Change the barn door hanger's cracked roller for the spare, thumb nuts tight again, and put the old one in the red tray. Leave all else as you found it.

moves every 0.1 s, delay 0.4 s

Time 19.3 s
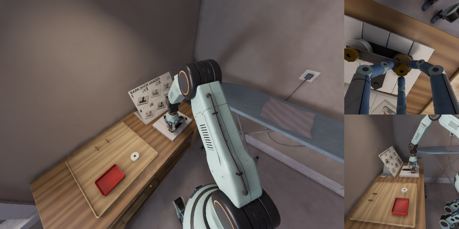C549 R504678376500600501419501441041t500471646i524514647m475514647e523548324

R500500501499531500500
R500500500500531500500
R500500500500530500500
R500500500500530500500
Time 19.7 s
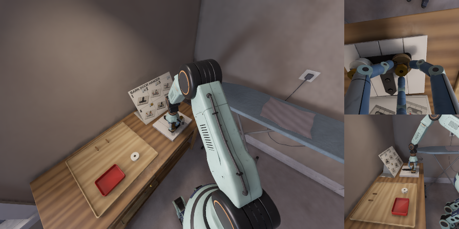C549 R504678376500600501401500483041t500471646i524514647m475514647e523548324

R500500500500531500500
R500500500500531500500
R500500500500531500500
R500500500500531500500
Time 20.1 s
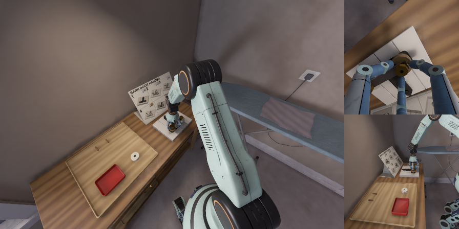C549 R504678376500600500404500529041t500471646i524514647m475514647e523548325

R500500500500531500500
R500500500500531501500
R500500500500531501500
R501500500500531500500
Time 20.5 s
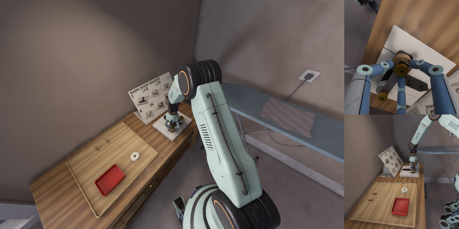C549 R504678376500600500428500569041t500471646i524514647m475514647e523548325

R501500500500531500500
R500500500500531500500
R500500500500531500500
R500500500500525500500
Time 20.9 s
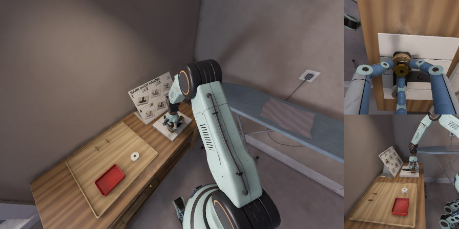C549 R504678376500600500466500594041t500471646i524514647m475514647e523548325

R500500500500512500500
hold
hold
hold
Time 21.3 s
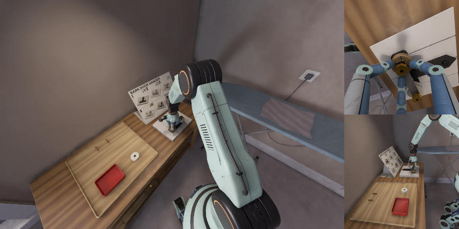C549 R504678376500600500512500599041t500471646i524514647m475514647e523548325

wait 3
Rt500505500i495497500m505498500
hold
Rt500505500m505498500
Rt500505500i495497500m505497500
Rt500505500i495497500m504497500
Rt500505500i495497500m505497500
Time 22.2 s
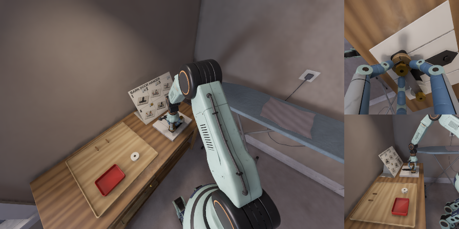C549 R504678376500600500517500598040t500472646i524514647m476514647e523548325

Rt500499500i500500499m505497500
Rt500504498i494497497m505497497
R500501500t500508496i489493494m510494494
Rt500511495i486492493m512493493
